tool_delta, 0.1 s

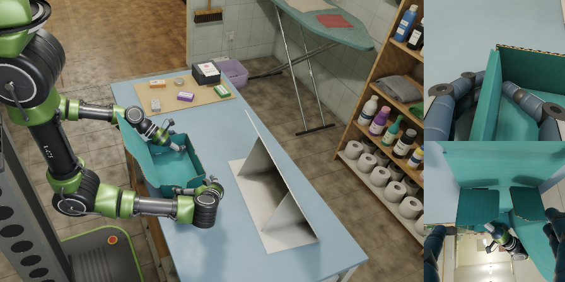R -7 939 758, -42 57 71, -86 0 -51, 126, tips 0 -74 145, 12 73 147, -12 73 146. L -70 1002 1026, 67 65 35, 45 2 -89, 15, tips 0 18 143, 12 -14 147, -12 -15 147. Base. Camera 1025, 4 69 72, 100 -6 0

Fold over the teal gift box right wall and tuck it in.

R511528492514506510500t500499500i500501500m500501500 L496501503497501500507t500508503i500501499m500501500 B500500500
